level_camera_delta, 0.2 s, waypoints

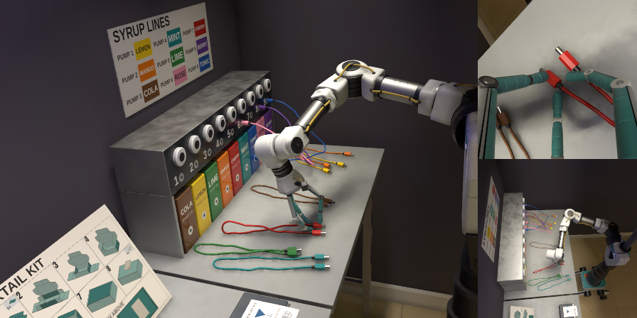R 151 784 1218, 38 92 0, -92 38 0, 29, tips 0 -22 199, 18 11 200, -18 11 199. Base. Camera 1681, -4 41 91, 99 10 0

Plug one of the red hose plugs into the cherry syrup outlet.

R508505501500500495494t500499501i495497500m504498500 B500500500
